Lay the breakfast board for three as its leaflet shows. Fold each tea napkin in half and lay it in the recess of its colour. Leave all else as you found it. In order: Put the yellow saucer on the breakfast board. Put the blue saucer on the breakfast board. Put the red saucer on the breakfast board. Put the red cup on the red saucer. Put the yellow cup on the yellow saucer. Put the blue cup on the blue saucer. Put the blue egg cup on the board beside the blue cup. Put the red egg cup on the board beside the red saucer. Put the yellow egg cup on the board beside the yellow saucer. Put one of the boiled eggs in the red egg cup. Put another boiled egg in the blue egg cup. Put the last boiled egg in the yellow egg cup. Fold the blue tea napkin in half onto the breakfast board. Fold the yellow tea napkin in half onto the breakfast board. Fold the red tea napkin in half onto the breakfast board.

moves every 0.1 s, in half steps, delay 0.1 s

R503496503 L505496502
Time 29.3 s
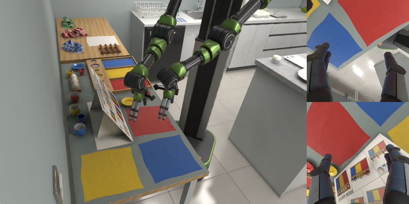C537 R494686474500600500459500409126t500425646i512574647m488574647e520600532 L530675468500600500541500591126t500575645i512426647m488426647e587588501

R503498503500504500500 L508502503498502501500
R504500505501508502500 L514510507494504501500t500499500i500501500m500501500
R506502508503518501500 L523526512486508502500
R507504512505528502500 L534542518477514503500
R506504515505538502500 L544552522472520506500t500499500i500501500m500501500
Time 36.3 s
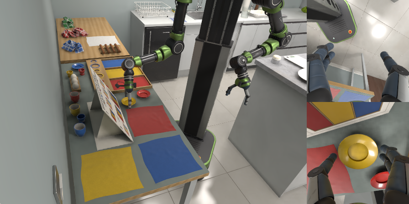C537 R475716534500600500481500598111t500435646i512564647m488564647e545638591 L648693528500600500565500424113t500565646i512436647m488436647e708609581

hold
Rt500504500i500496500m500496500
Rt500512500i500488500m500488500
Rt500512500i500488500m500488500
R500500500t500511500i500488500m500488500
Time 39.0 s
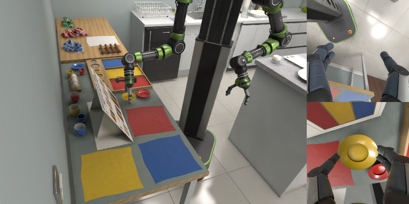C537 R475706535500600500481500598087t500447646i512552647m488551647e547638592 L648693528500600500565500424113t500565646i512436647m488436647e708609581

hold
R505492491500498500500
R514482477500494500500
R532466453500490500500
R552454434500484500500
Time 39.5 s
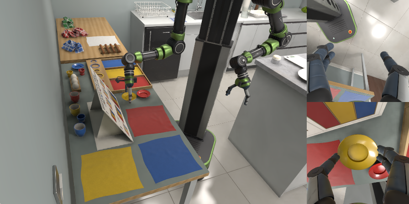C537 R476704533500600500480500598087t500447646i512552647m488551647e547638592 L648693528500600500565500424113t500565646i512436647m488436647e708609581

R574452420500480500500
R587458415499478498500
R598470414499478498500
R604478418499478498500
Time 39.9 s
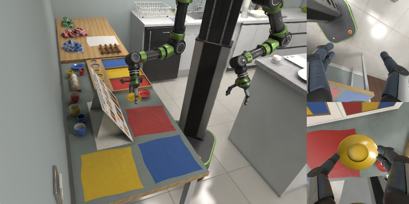C537 R488697520500600501469499595087t500447646i512552647m488551647e547638593 L648693528500600500565500424113t500565646i512436647m488436647e708609581

R612484421497478499500
R616488426497476499500
R621492433497476499500 L501500502
R623494441499478498500
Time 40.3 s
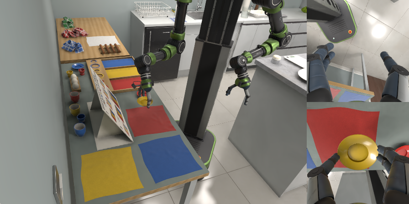C537 R503695508500600500459499591087t500447646i512551647m488551647e547638593 L648693528500600500565500424113t500565646i512436647m488436647e708609581

R625496451499478498500
R624498460499478498500
R626500470499480498500
R628502478499480498500
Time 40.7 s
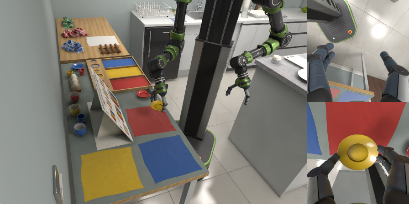C537 R526694498499600501446499584087t500447646i512551647m488551647e547638594 L648693528500600500565500424113t500565646i512436647m488436647e708609580

R629500481499482498500
R624500484499482498500
R601500487499486498500
R572500491499488498500
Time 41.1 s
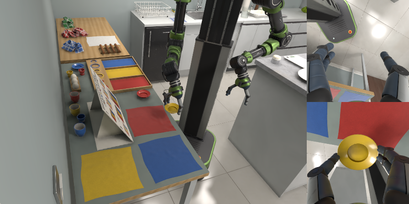C537 R547694495499600501438499578087t500447646i512551647m488551647e547638594 L648693528500600500565500424113t500565646i512436647m488436647e708609580

R541500495
hold
hold
hold
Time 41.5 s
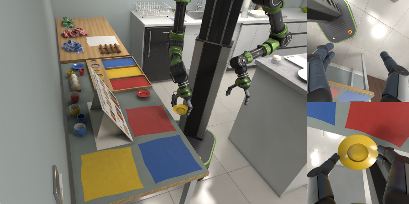C537 R554695494500600500435499576087t500447646i512551647m488551647e547638593 L648693528500600500565500424113t500565646i512436647m488436647e708609580

hold
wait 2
B500497494
B500491485
B500483473
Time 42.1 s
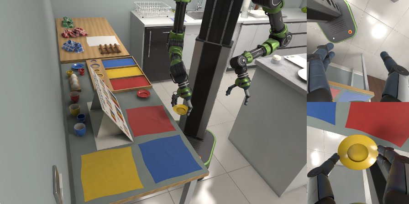C537 R553695495500600500435500576087t500447646i512551647m488551647e545638595 L647693528500600500564501423113t500565646i512436647m488436647e706609579

B499477463
B499471452
B498465443
B498460435
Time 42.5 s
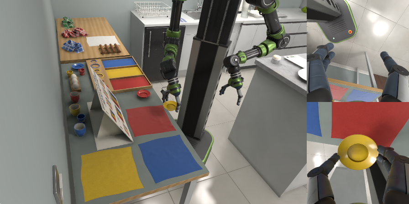C537 R533695506500600500445500583087t500447646i512551647m488551647e537638608 L630693528500600500555501416113t500565646i512436647m488436647e694609571

B497456428
B497454423
B497451419
B497450417
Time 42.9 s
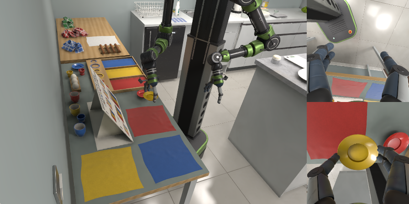C537 R502695532500600500463500593087t500447646i512551647m488551647e526638632 L601693533500600501536501407113t500565646i512436647m488436647e672609562

B496449416
B496450417
B496452420
L503500503498500501500 B497455424
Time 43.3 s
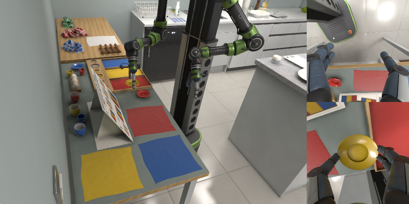C537 R473695569500600500486500599087t500447646i512551647m488551647e521638660 L570693546500600500513500401113t500565646i512436647m488436647e646609557

L503500501 B498458430
B498462438
B498468446
R502498499 B499474455
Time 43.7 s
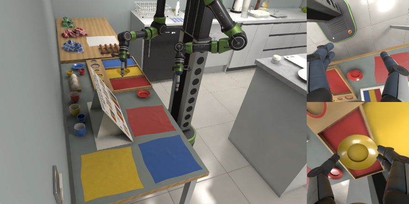C537 R457695603501600500506500600087t500447646i512551647m488551647e521638682 L548693563500600500494500400113t500565646i512436647m488436647e625609556

B500480466
B500486478
B500493489
hold
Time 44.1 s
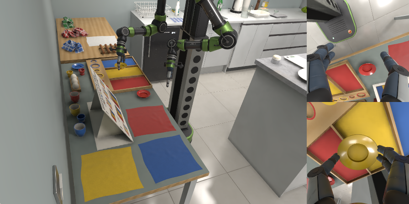C537 R452695620500600500515500599087t500447646i512551647m488551647e523638690 L539693571500600500485500401113t500565646i512436647m488436647e617609558

hold
hold
hold
hold
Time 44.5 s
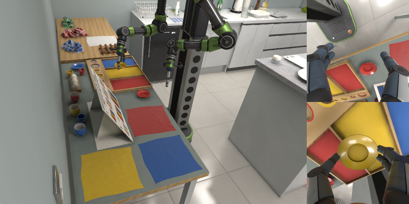C537 R452695619500600500515500599087t500447646i512551647m488551647e523638690 L539693570500600500485500401113t500565646i512436647m488436647e617609558

hold
hold
hold
hold
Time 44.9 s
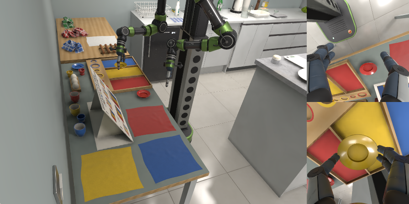C537 R452695620500600500515500599087t500447646i512551647m488551647e523638690 L539693571500600500485500401113t500565646i512436647m488436647e617609558

B502500500
B510500500
B523500499
B537501498
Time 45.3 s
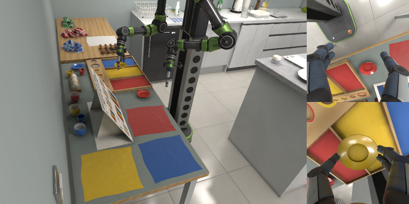C537 R451694619500600500515500599087t500447646i512551647m488551647e519638689 L538693570499600500485500401113t500565646i512436647m488436647e613609556

B548501498
B555501498
B557501498
B555501497
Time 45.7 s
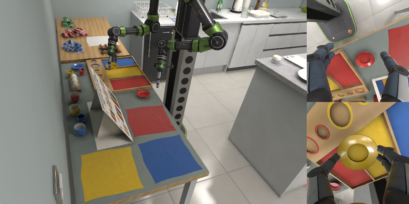C537 R430695613500600500515500599087t500447646i512551647m488551647e499638682 L517693564500600500484500401113t500565646i512436647m488436647e592609550

B547500498
B536500498
B522500499
hold
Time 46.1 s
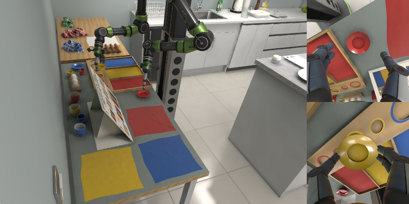C537 R412695609501600500516500599087t500447646i512551647m488551647e484638679 L499693559500600500483500401113t500565646i512436647m488436647e577608544

hold
hold
hold
hold
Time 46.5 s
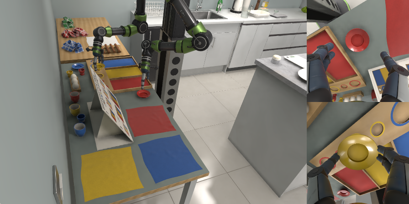C537 R413694609500600500516500599087t500447646i512551647m488551647e484638678 L499693559500600500483500401113t500565646i512436647m488436647e577609544

hold
hold
hold
hold
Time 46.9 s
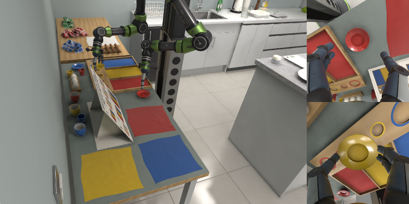C537 R412695609500600500516500599087t500447646i512551647m488551647e484638678 L498693559500600500484500401113t500565646i512436647m488436647e576609545

R503506501
R500516500
R500534500
R500548500
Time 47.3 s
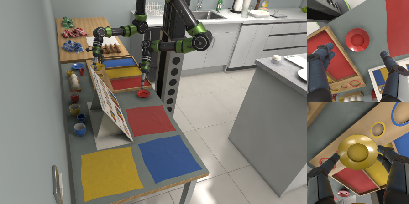C537 R412696609500600500516500599087t500447646i512551647m488551647e483638678 L499693559500600500484500401113t500565646i512436647m488436647e576609545

R502558499
R502560499
R502550499
R501538502
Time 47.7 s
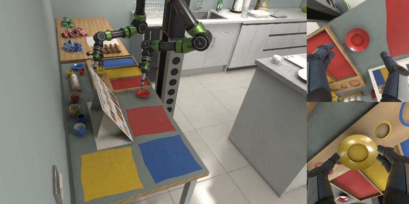C537 R412704608500600500516500599087t500447646i512551647m488551647e483638678 L499693559500600500483500401113t500565646i512436647m488436647e576609545

R501526502
R501520502
R501514502
R501510502
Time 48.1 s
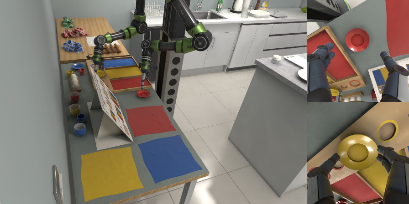C537 R412710608500600500516500599087t500447646i512551647m488551647e482638677 L499693559500600500483500401113t500565646i512436647m488436647e576609545

hold
R500502500
hold
hold
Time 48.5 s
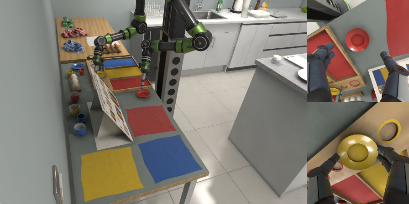C537 R412711608500600500516500599088t500447646i512552647m488552647e482638677 L499693559500600500483500401113t500565646i512436647m488436647e576609545

hold
Rt500508500i500494500m500494500
Rt500503500i500498500m500498500
Rt500499500i500501500m500501500
Rt500498500i500502500m500502500
Rt500497500i500503500m500503500
Rt500496500i500504500m500504500
Rt500489500i500511500m500511500
hold
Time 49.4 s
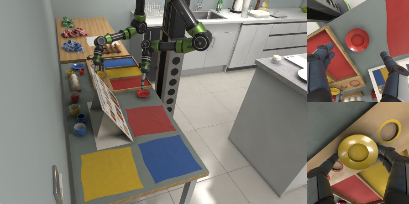C537 R412711608500600500516500599096t500443646i512556647m488556647e482638677 L499693559500600500483500401113t500565646i512436647m488436647e576609545

hold
hold
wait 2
R501490502
R499478503
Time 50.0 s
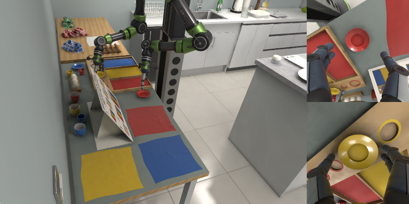C537 R412711608500600500516500599113t500434646i512564647m488564647e482638677 L499693559500600500483500401113t500565646i512436647m488436647e576609545

R499456503
R496438506
R481428517500502500500
R461430532500504500500
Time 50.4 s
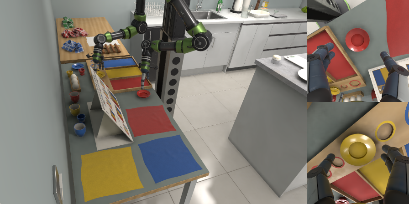C537 R412704609500600500516500599113t500434646i512564647m488564647e483638678 L499693559500600500483500401113t500565646i512436647m488436647e576609545

R433448551500508500500
R411470567500510500500
R399488578500510500500
R394498583502510499500
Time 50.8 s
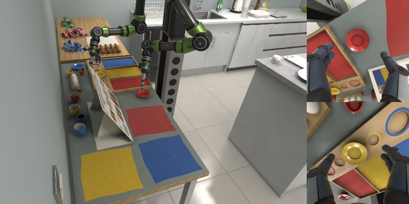C537 R401696617500600500520500598113t500434646i512564647m488564647e479638676 L499693559500600500483500401113t500565646i512436647m488436647e576609545

R396506582502510499500
R399510578502510499500
R401518573501510502500
R405524567501510502500
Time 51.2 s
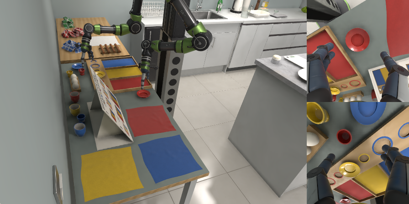C537 R386697628501600500525500597113t500434646i512564647m488564647e471638674 L499693559500600500483500401113t500565646i512436647m488436647e576609545

R409530561501510502500
R415532556501510502500
R432526544501508502500
R453520531
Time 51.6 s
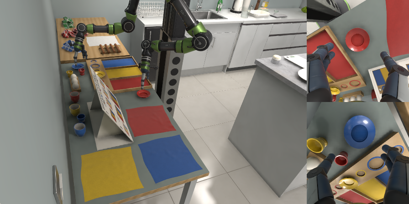C537 R369702639501600500531500595113t500434646i512564647m488564647e457635673 L498693559500600500483500401113t500565646i512436647m488436647e576609545

R473510518
R489504509500502500500
hold
hold
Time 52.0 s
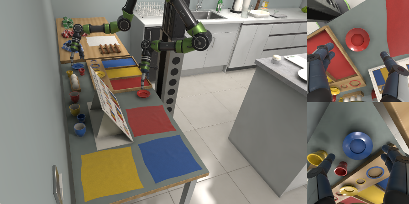C537 R364704643501600500533500595113t500434646i512564647m488564647e453633673 L498693559500600500483500401113t500565646i512436647m488436647e576609545

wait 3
R503498501
hold
hold
R503504501
R503512501
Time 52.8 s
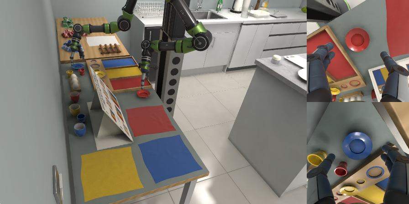C537 R364704643501600500533500594113t500434646i512564647m488564647e453634673 L498693559500600500483500401113t500565646i512436647m488436647e576609545

R503526501
R500538500
R500546500
R499546498
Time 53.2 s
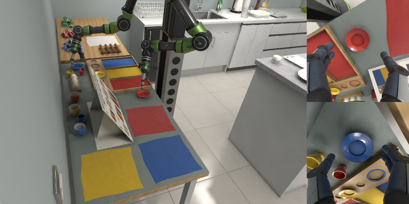C537 R364709643501600500533500594113t500434646i512564647m488564647e453633673 L498693559500600500483500401113t500565646i512436647m488436647e576609545

R502538499
R503528501
hold
hold
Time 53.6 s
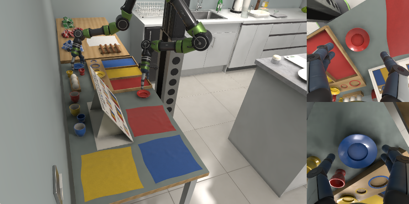C537 R364715642501600500533500594113t500434646i512564647m488564647e451632672 L498693559500600500483500401113t500565646i512436647m488436647e576609545

hold
hold
Rt500508500i500492500m500492500
Rt500512500i500488500m500489500
Rt500511500i500489500m500489500
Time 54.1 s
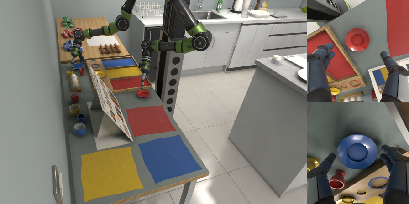C537 R364715642501600500533500594100t500441646i512558647m488558647e450632672 L498693559500600500483500401113t500565646i512436647m488436647e576609545

Rt500510500i500490500m500490500
Rt500503500i500498500m500497500
Rt500507500i500495500m500496500
Rt500511501i500492501m500493501
hold
Rt500512500i500489500m500490500
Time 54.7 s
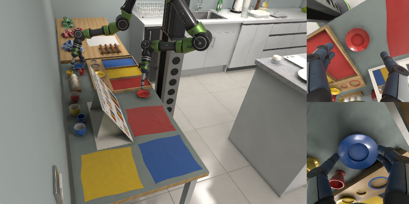C537 R364715642501600500533500594087t500447646i512552647m488552647e451632672 L498693559500600500483500401113t500565646i512436647m488436647e576609545

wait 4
R503494501
R503488501
R503474501
R503464501
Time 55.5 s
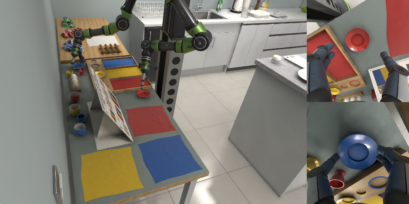C537 R364715642501600500533500594087t500447645i512552647m488551647e451633672 L498693559500600500483500401113t500565646i512436647m488436647e576609545

R504454500
R511452500
R532456504500498500500
R556466509500494500500
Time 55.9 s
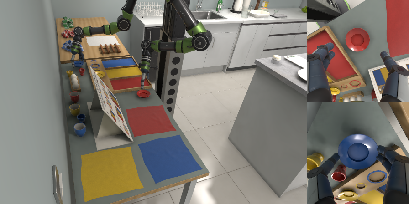C537 R365708642500600500533500594087t500447645i512552647m488551647e455634673 L498693559500600500483500401113t500565646i512436647m488436647e576609545

R580476514500492500500
R591484515500492500500
R596492515500492500500
R598496515500494500500
